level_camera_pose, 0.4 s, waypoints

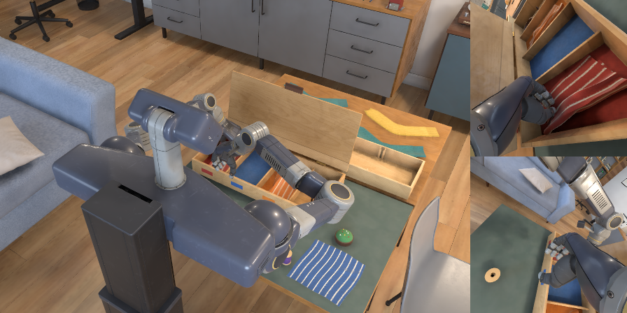R -36 1063 1135, 0 100 -1, -74 0 68, 44, tips 15 18 125, 21 76 126, 4 76 126, -13 77 122, -28 79 109. L -22 1183 1393, -5 97 24, -93 -13 35, 5, tips 15 -36 124, 21 -56 125, 4 -57 125, -13 -58 122, -28 -60 109. Base. Camera 1207, 0 66 75, 100 0 0
R491766534500600499426500568044t500500500i500500500m500500500r500500500l500500500 L494796598495597524407487535005t500500500i500500500m500500500r500500500l500500500 B500500500

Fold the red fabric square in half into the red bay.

R491766534499600500426499567044t500499500 L494796598497597523407489536015t500504500i500491501m500495500r500495500l500497500
